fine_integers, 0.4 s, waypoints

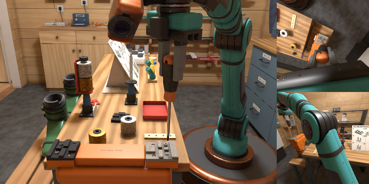R 849 -169 1137, -1 2 -100, 55 84 1, 31. Camera 1338 -55 1292, -87 -33 -37, -36 93 1
84916,-16932,113705,-8941,-29959,-203,3148

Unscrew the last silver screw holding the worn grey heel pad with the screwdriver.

85565,-16597,113643,-22208,-22130,-230,2169
